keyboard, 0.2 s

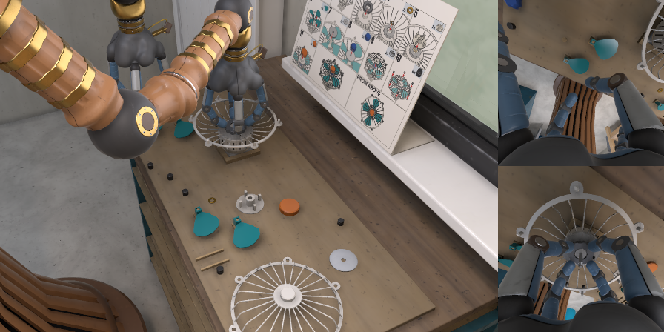R -33 718 1001, -1 100 0, 14 0 -99, 42, tips 0 -32 177, 32 0 177, 0 30 177, -30 -1 177. L -267 680 1059, 0 100 0, 99 0 12, 30, tips 0 25 179, 146 0 157, 0 -25 179, -146 0 157. Base. Camera 819, 0 65 76, 100 0 0

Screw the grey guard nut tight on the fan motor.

R> r1 z17 thumb 0 -9 1 index 9 0 3 middle 0 12 2 ring -11 0 2
